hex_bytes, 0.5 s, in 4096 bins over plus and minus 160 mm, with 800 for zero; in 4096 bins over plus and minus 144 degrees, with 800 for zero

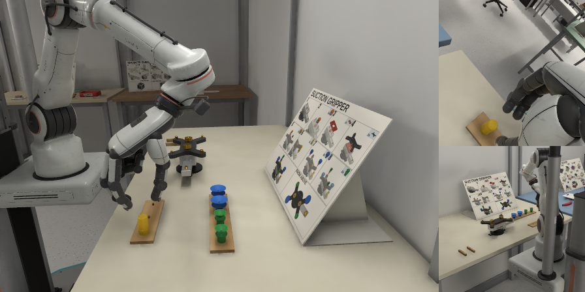R -178 312 608, 0 100 2, -93 0 -36, 40, tips 22 36 177, 33 97 178, 8 97 178, -14 57 94, -30 56 85. Base. Camera 1253, -1 31 95, 100 2 0

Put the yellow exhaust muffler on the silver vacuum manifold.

84C8278138027FF7F9BE27FA8077FC8017F58038007F98038058067F18008007FB800800800
